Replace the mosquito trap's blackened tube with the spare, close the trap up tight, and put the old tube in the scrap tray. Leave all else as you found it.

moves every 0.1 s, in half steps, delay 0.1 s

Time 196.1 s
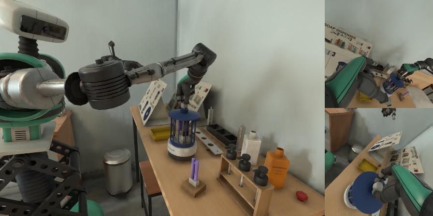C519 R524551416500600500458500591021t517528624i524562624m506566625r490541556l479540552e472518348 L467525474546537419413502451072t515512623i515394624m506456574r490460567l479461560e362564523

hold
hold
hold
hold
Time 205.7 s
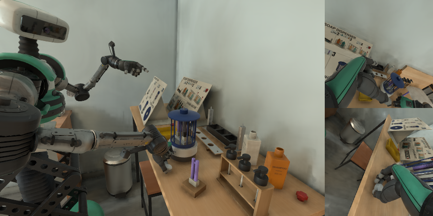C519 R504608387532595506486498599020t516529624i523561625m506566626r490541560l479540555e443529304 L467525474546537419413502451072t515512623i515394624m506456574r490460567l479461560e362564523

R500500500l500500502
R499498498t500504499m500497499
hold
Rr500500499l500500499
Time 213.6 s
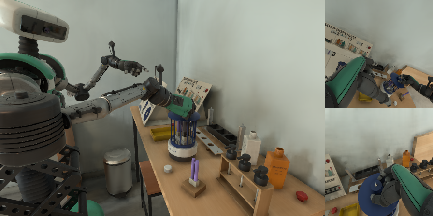C519 R524558414516566573598500478025t515518624i515573625m506543573r490540566l479539559e450529310 L467525474546537419413502451072t515512623i515394624m506456574r490460567l479461560e362564523

Rt500510500i500491500m500500501
Rt500511500i500496500
Rt500499500i500495500
Rt500505498i500493498m500500499r500500499l500500499
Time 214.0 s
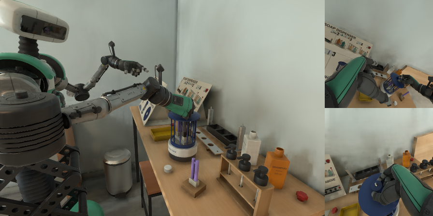C519 R524558414516566573598500478017t515524625i515569626m506543574r490540566l479539560e450529310 L467525474546537419413502451072t515512623i515394624m506456574r490460567l479461560e362564523

Rt501513496i502484495m500500497r501500497l501500497
Rt502522494i503480493m500500497
Rm500500497r500500497l501501497
Rt501522494m500500497r500500497l501500497
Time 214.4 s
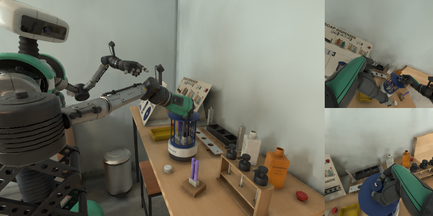C519 R524558414516566573598500478016t516524624i516566625m506544571r490540563l479539557e450529310 L467525474546537419413502451072t515512623i515394624m506456574r490460567l479461560e362564523

Rt501517496i502485496m500500497r500500497l500500498
Rt500510498i500491498m500500497r500500497l500500498
Rt500509498i500492498m500500497r500500497l500500498
Rm500500497l500501498
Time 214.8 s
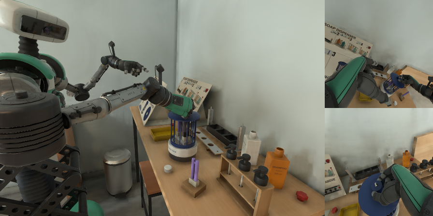C519 R524558414516566573598500478016t515524624i516566625m506544568r490540560l479540554e450529310 L467525474546537419413502451072t515512623i515394624m506456574r490460567l479461560e362564523

R500494500t501511498i501490498m500500497r500501498l500501498
R500484500t501509498i501492498m500500497
R500470500m500501498r499501498l500501498
R498458501i501491498r499501499
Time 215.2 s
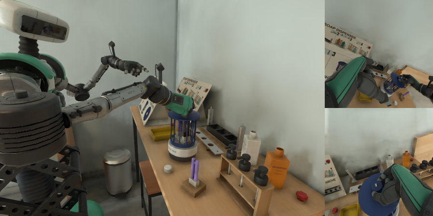C519 R524556414516566573598500478017t515524624i515567625m506544564r491541558l479541552e450529310 L467525474546537419413501451072t515512623i515394624m506456574r490460567l479461560e362564523

R498444501t501510498m500501499l500501499
R498432499r500502499e502482501
R499422498t501512498i502489497
R500416500t501514497i502486496
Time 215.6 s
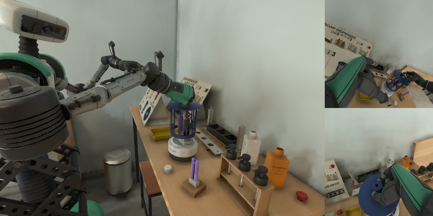C519 R524545414516566573598500478017t515524624i515567625m506545563r490542556l478542551e451527310 L467525474546537419413502451072t515512623i515394624m506456574r490460567l479461560e362564523

R498416501t502516496i503484495
R498412501t502518495i503482494
R498414501t502521495i503481494
R500414500i503481494
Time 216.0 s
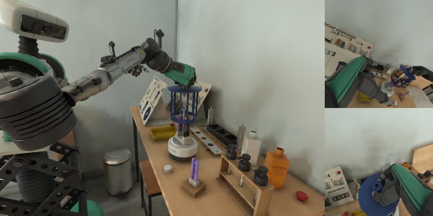C519 R523527414516566573598500478016t515524624i515566625m506545563r490543556l478542551e453524312 L467525474546537419413501451072t515512623i515394624m506456574r490460567l479461560e362564523

R501426489t502521494
R504442476502500499500
R506458469
R505468472
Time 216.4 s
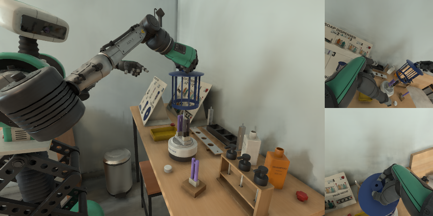C519 R524514411517566573598500478016t515525624i516566625m506545563r490543556l478542551e455521314 L467525474546537419413502451072t515512623i515394624m506456574r490460567l479461560e362564523

R508468461500502500500
R512458443500506500500
R515456424500506500500
R518466411500506500500
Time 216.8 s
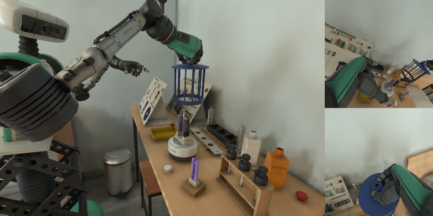C519 R526506402518566573597500476016t515525624i516566625m506545563r490543556l478542551e453520312 L467525474546537419413501451072t515512623i515394624m506456574r490460567l479461560e362564523

R518482404500506500500
R520492402500506500500
R520498402500506500500
R520500402500506500500
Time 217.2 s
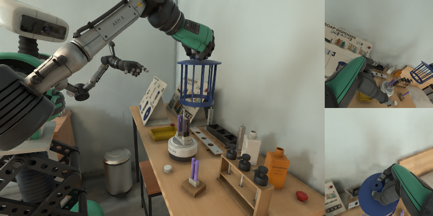C519 R531503382521566572596500472016t515525624i516566625m506545563r490543556l478542551e446520306 L467525473546537419413502451072t515512623i515394624m506456574r490460567l479461560e362564523

R520502402500506500500
R520506402500506500500
R519516406500508500500
R519530408500508500500e466508480
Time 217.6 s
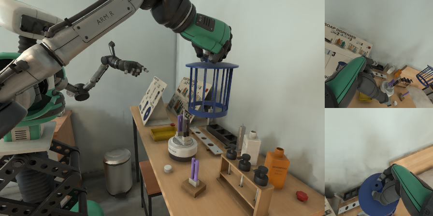C519 R535505360525566571594500467016t515525624i516566625m506545563r490543556l478542551e437521300 L467525474546537419413502451072t515512623i515394624m506456574r490460567l479461560e362564523

R517546415498508501500e463510479
R515560424498508501500e464510481
R513568439499508498500e462510481
R508584450500508500500
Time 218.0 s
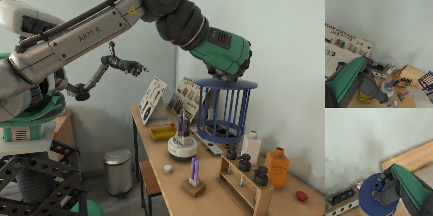C519 R539517344529566569592500462016t515525624i516566625m506545563r490543556l478542551e429523296 L467525474546537419413502451072t515512623i515394624m506456574r490460567l479461560e362564523

R505590464500508500500
R504596474500506500500
R504596482500506500500
R504596482500506500500
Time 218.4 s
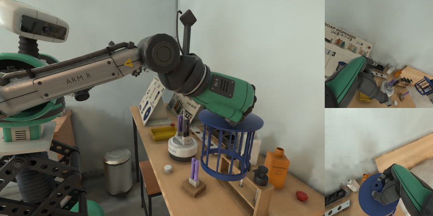C519 R540534338531566569591500458016t515525624i516566625m506545563r490543556l478542551e424524294 L467525474546537419413502451072t515512623i515394624m506456574r490460567l479461560e362564523

R502596483500506500500
R502598485498506501500
R501590487498506501500
R500578492
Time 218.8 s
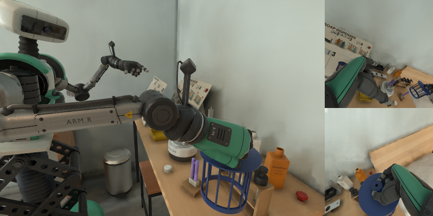C519 R541554335534566567589500454016t515525624i516566625m506545563r490543556l478542551e420523293 L467525473546537419413502451072t515512623i515394624m506456574r490460567l479461560e362564523

R500564494
R499558496500502500500e509510502
R499548498
R500538500
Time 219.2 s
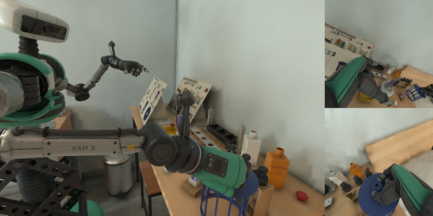C519 R541568334535566567588501453016t515525624i516566625m506545563r490543556l478542551e421524293 L467525474546537419413502451072t515512623i515394624m506456574r490460567l479461560e362564523

R500524500t503520494
hold
hold
hold
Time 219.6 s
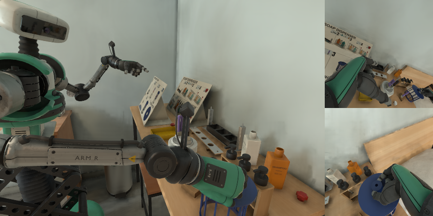C519 R541572334535566567588501453016t516525624i516566625m506545563r490543556l478542551e422524293 L467525474546537419413502451072t515512623i515394624m506456574r490460567l479461560e362564523

hold
hold
R498496501
hold
hold
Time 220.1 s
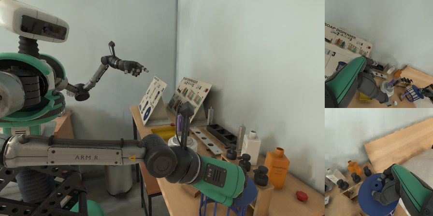C519 R541572334535566566588501453016t516525624i516566625m506545563r490543556l478542551e422524293 L467525474546537419413502451072t515512623i515394624m506456574r490460567l479461560e362564523

hold
R500500500
R500504500
R500508500
R500510500
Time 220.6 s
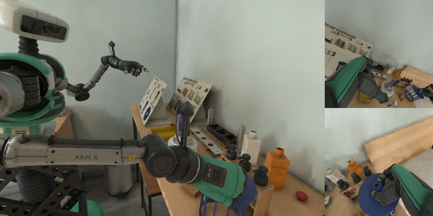C519 R541572334535566566588500453016t516525624i516566625m506545563r490543556l478542551e422524293 L467525474546537419413502451072t515512623i515394624m506456574r490460567l479461560e362564523

R498510501
R498510501
R499510498
R499510498
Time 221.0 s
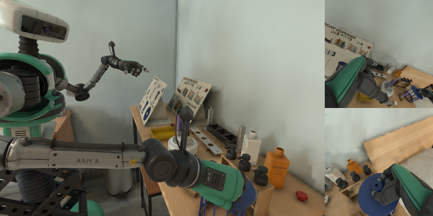C519 R541574334535566567588500453016t516525624i516566625m506545563r490543556l478542551e422524294 L467525474546537419413502451072t515512623i515394624m506456574r490460567l479461560e362564523

R500500500500500500500t501513497i501487497
Rt500503499i500497499
Rt500499500i500501500
Rt500499500i500502500
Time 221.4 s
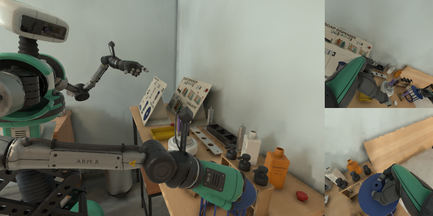C519 R541575334536566567588500453017t516523624i516567625m506545563r490543556l478542551e423524294 L467525474546537419413502451072t515512623i515394624m506456574r490460567l479461560e362564523

Rt500499500i500502500
Rt500498500i500502500
Rt500494500i500507500m500499503r500499502l500499501
Rt500490500i500512500m500499507r500497503l501497503
Rt499492500m500498507r500498506l501498505
R497492495m500500506r500499504
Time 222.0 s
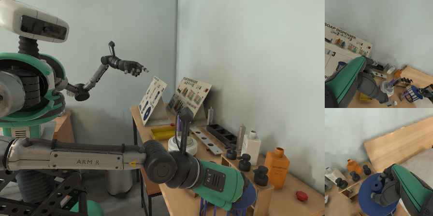C519 R541575334535566567588500453030t516515624i516578625m506544567r490541558l478540553e423524294 L467525474546537419413502451072t515512623i515394624m506456574r490460567l479461560e362564523

R492482486m500500505r500500503l500500502
R488472476r500500502l500500502
R484466471i499500500r500500502
R486470477m500500501r500500502
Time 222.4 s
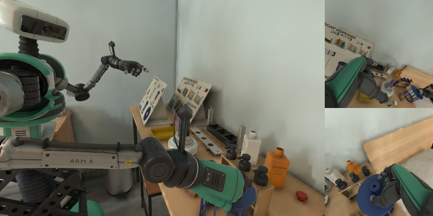C519 R540572332535566567588500453035t515512624i516581625m506543573r490540562l478539556e420524293 L467525474546537419413502451072t515512623i515394624m506456574r490460567l479461560e362564523

R493484489r500500502l500500502
R498496499500498500500r500500502
Rr500500502
Rl501500501
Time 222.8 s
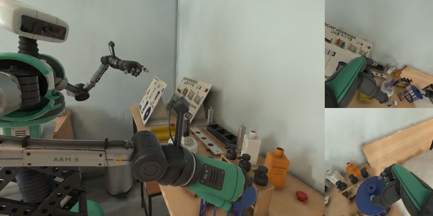C519 R538568329535566567589500453035t515512624i515581625m506543574r490540565l478539559e417524292 L467525474546537419413502451072t515512623i515394624m506456574r490460567l479461560e362564523

hold
R500490500 L500492500
R501478502 L501480498
R498470525500492500500 L512468484502498501500t500494501i500505501
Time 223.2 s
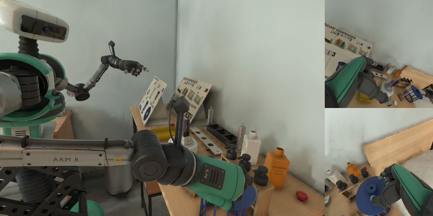C519 R538566329535566567589500454035t515512624i515581625m506543574r490540566l479539559e417524292 L467523473546537419413501451072t515512623i515394624m506456574r490460567l479461560e363563523

R494472557500480500500 L530462465505492505500t500489501i500511501
R494478586502468499500 L552464445508488506500t500488501i500512501
R494490603502460499500 L569474430509486510500t500487500i500513500
R493498614502458499500 L577488422511484512500t500487500i500513500
